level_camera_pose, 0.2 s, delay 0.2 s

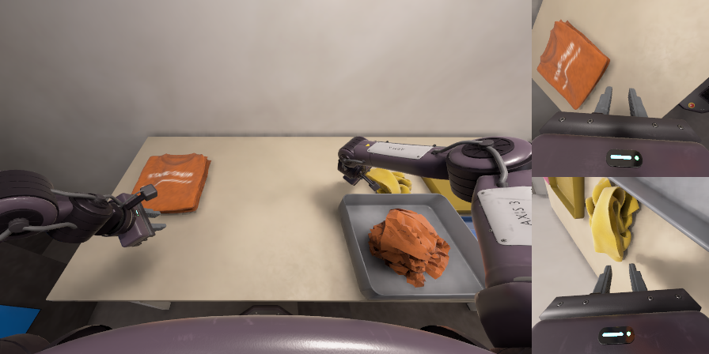R 411 603 521, 61 66 43, -55 75 -38, 31. L -297 477 241, 7 90 42, 54 32 -78, 29. Base. Head 0 50. Camera 695, 0 77 64, 100 0 0
R603651380561566543445575462031 L426619310507590542554532422029 B500500500 E500500

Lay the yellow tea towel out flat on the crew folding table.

R607653383561566543445575462031
